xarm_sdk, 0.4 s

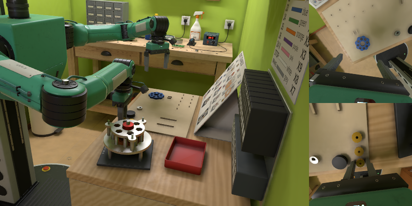R 472 -10 24, 0 0 -100, 0 -100 0, 34. L 534 322 156, 0 0 -100, -64 -77 0, 110. Camera 766 -878 503, -17 90 -41, 98 21 6
right.set_servo_cartesian([472.5, -9.8, 24.5, 179.7, 0.3, 0.1])
right.set_gripper_position(265)
left.set_servo_cartesian([534.3, 322.0, 155.7, 179.8, 0.2, -39.9])
left.set_gripper_position(850)

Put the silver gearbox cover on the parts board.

right.set_servo_cartesian([473.1, -10.6, 59.0, 180.2, -0.2, 0.1])
left.set_servo_cartesian([534.2, 322.0, 155.7, 179.8, 0.2, -39.9])
